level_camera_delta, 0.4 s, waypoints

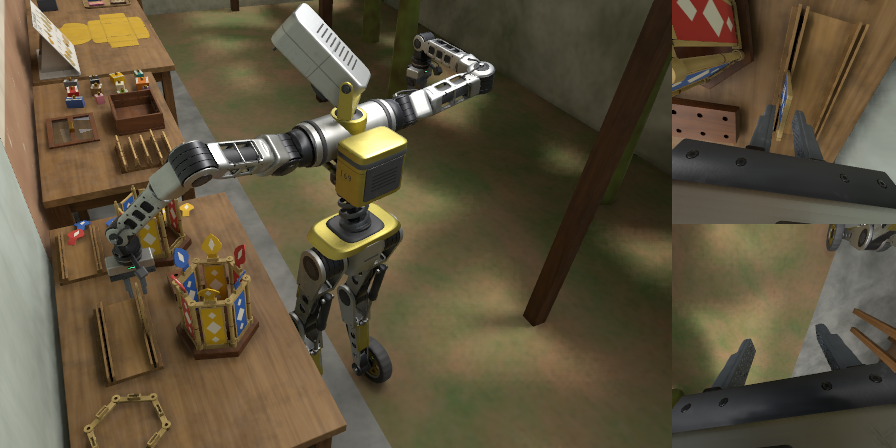R 346 870 1845, 0 100 0, -62 0 -79, 77. L -477 1056 978, -1 100 -1, -91 -1 -42, 23. Base. Camera 1233, 3 63 77, 100 -5 0

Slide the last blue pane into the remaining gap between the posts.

R500500500 L500521500500500500500 B500500500
